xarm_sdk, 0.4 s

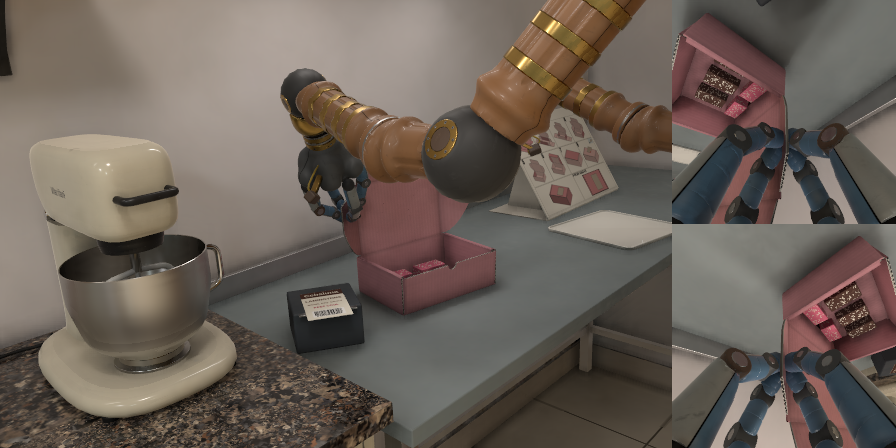R 715 -99 1046, 38 32 -87, 6 93 37, 3, tips 0 -11 178, 11 0 177, 2 11 178, -11 0 175. L 775 178 1045, 21 -45 -87, 33 87 -37, 3, tips 0 12 178, 11 0 177, 2 -11 178, -11 0 175. Base. Camera -85 955 1351, 73 -63 -27, -67 -74 -8
right.set_servo_cartesian([714.8, -98.6, 1045.9, 156.9, 19.3, 168.2])
right.set_gripper_position(12)
right.move_thumb(0.0, -11.4, 177.8)
right.move_index(11.1, 0.3, 177.4)
right.move_middle(1.8, 11.1, 178.0)
right.move_ring(-11.0, -0.1, 175.0)
left.set_servo_cartesian([775.0, 178.1, 1044.6, -156.9, 19.1, 167.1])
left.set_gripper_position(13)
left.move_thumb(0.0, 11.7, 177.6)
left.move_index(11.2, 0.3, 177.0)
left.move_middle(2.1, -10.8, 177.5)
left.move_ring(-10.9, 0.2, 174.9)
base.move(0.0, 0.0, 0.0)

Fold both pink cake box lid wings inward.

right.set_servo_cartesian([707.9, -89.4, 1046.5, 157.7, 19.4, 153.3])
right.set_gripper_position(0)
right.move_thumb(2.0, 10.6, 163.8)
right.move_index(-18.9, -4.7, 155.5)
right.move_middle(1.4, -20.9, 154.0)
right.move_ring(6.0, 2.9, 164.0)
left.set_servo_cartesian([765.6, 173.2, 1044.9, -157.7, 19.1, 182.0])
left.set_gripper_position(0)
left.move_thumb(2.0, -9.2, 163.5)
left.move_index(-17.0, 4.5, 155.9)
left.move_middle(1.0, 19.2, 155.5)
left.move_ring(7.5, -2.7, 162.4)
base.move(-0.2, 0.0, 0.0)
